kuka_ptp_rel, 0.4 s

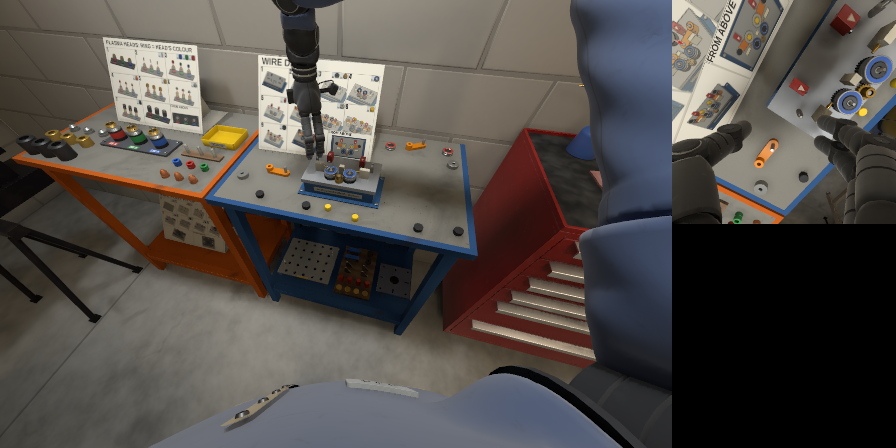R joints 119 14 -115 94 -70 26 -23, 794 21 125, 2 1 -100, -98 -19 -2, 85, tips 0 -54 176, 15 53 178, -15 53 178. Torso joints 605. Base. Camera 134 -9 536, 63 -4 -77, -7 -100 0

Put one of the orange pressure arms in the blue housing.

PTP_REL {A1 -3.00, A2 -3.95, A3 4.62, A4 -4.21, A5 -5.48, A6 -2.66, A7 41.04}
GRIP(85.3)
